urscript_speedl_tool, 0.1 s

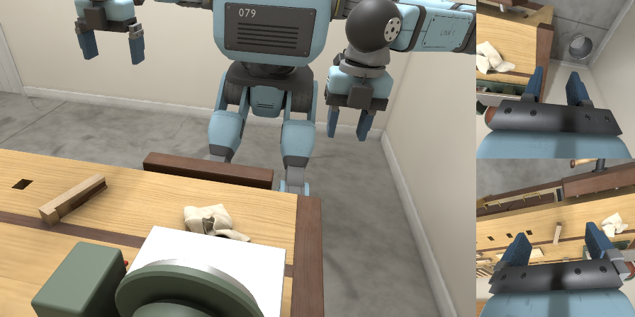R -248 199 656, 0 100 0, 98 0 -19, 94. L 204 268 495, -1 100 -5, 98 0 -18, 42. Camera 1322, 2 57 82, 100 -4 0

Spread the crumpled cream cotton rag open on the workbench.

speedl(in_tool([0.000, 0.000, 0.000, 0.00, 0.00, 0.00]), a=5) # right
rq_move(0) # right
speedl(in_tool([-0.104, -0.202, 0.047, -0.01, -0.13, -0.05]), a=5) # left
rq_move(141) # left
